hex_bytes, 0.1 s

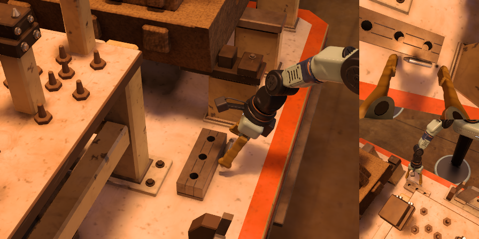R 94 894 880, -41 90 12, 29 0 96, 93. Camera 934, -2 68 74, 100 3 0

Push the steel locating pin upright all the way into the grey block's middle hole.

7F37F984A7FC7F47FC12A
